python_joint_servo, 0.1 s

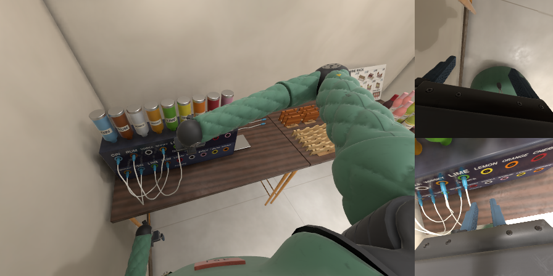R joints 85 40 -104 134 47 -84 100, 594 -72 1075, 47 0 -88, 0 -100 0, 26. L joints -12 5 -7 80 4 -67 6, 440 242 429, 0 0 -100, 0 -100 0, 110. Torso joints 853. Base. Camera 138 -23 1613, 66 -19 -72, -28 -96 0
right.servo_j([1.485, 0.698, -1.822, 2.345, 0.814, -1.471, 1.746])
right.gripper.move(0.026)
left.servo_j([-0.212, 0.089, -0.115, 1.393, 0.067, -1.168, 0.105])
left.gripper.move(0.110)
torso.move(0.853)
base.move(0.000, 0.000, 0.000)

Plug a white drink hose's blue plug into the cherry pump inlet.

right.servo_j([1.480, 0.740, -1.827, 2.382, 0.799, -1.472, 1.740])
